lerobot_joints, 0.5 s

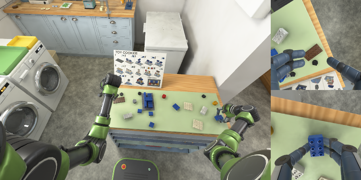R joints 47 22 66 37 -72 109, 503 -579 38, 0 0 -100, -96 -29 0, 21, tips 0 -18 146, 12 20 147, -12 20 147. L joints -7 9 103 -36 -94 -120, 543 226 151, 0 0 -100, 49 87 0, 44, tips 0 31 129, 12 -30 130, -12 -30 131. Torso joints 784. Base. Camera 105 5 898, 56 5 -83, 9 -100 0
{"right_j1.pos": 46.9, "right_j2.pos": 22.0, "right_j3.pos": 66.0, "right_j4.pos": 37.3, "right_j5.pos": -71.8, "right_j6.pos": 109.2, "right_grip.pos": 16, "right_thumb_x.pos": 0.0, "right_thumb_y.pos": -17.8, "right_thumb_z.pos": 145.7, "right_index_x.pos": 11.5, "right_index_y.pos": 19.6, "right_index_z.pos": 146.9, "right_middle_x.pos": -11.5, "right_middle_y.pos": 20.0, "right_middle_z.pos": 146.7, "left_j1.pos": -7.4, "left_j2.pos": 9.3, "left_j3.pos": 102.8, "left_j4.pos": -36.5, "left_j5.pos": -93.7, "left_j6.pos": -120.3, "left_grip.pos": 35, "left_thumb_x.pos": 0.0, "left_thumb_y.pos": 31.1, "left_thumb_z.pos": 129.5, "left_index_x.pos": 11.5, "left_index_y.pos": -29.6, "left_index_z.pos": 130.4, "left_middle_x.pos": -11.5, "left_middle_y.pos": -29.7, "left_middle_z.pos": 130.6, "t1.pos": 783.6, "forward.pos": 0.0, "left.pos": 0.0, "turn_left.pos": 0.0}

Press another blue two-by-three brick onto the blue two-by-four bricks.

{"right_j1.pos": 41.5, "right_j2.pos": 19.3, "right_j3.pos": 76.1, "right_j4.pos": 37.7, "right_j5.pos": -80.4, "right_j6.pos": 111.7, "right_grip.pos": 4, "right_thumb_x.pos": 0.0, "right_thumb_y.pos": -8.4, "right_thumb_z.pos": 142.8, "right_index_x.pos": 11.5, "right_index_y.pos": 12.5, "right_index_z.pos": 144.5, "right_middle_x.pos": -11.5, "right_middle_y.pos": 12.9, "right_middle_z.pos": 144.3, "left_j1.pos": -7.3, "left_j2.pos": 9.3, "left_j3.pos": 102.8, "left_j4.pos": -36.4, "left_j5.pos": -93.7, "left_j6.pos": -120.3, "left_grip.pos": 35, "left_thumb_x.pos": 0.0, "left_thumb_y.pos": 31.3, "left_thumb_z.pos": 129.5, "left_index_x.pos": 11.5, "left_index_y.pos": -29.7, "left_index_z.pos": 130.3, "left_middle_x.pos": -11.5, "left_middle_y.pos": -29.6, "left_middle_z.pos": 130.4, "t1.pos": 783.6, "forward.pos": 0.0, "left.pos": 0.1, "turn_left.pos": 0.0}
